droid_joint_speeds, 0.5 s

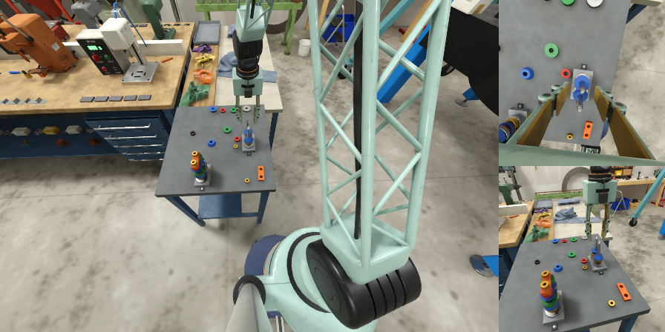R joints -15 36 115 0 29 15, 697 181 185, 1 0 -100, 0 -100 0, 61. Torso joints 260. Camera 47 206 794, 51 -3 -86, -5 -100 0

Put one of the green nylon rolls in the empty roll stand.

[-0.12, 0.04, -0.30, 0.00, 0.25, 0.12, 0.65, 0.000]
